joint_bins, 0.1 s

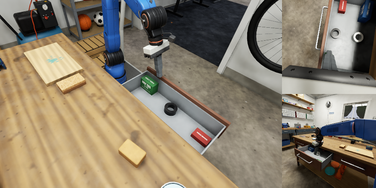R joints 12 0 102 5 63 -15, 864 -178 153, 27 3 -96, 3 -100 -2, 0. Camera 1265 -701 691, -49 48 -73, 67 74 4

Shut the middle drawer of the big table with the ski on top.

115 132 123 112 132 147 0
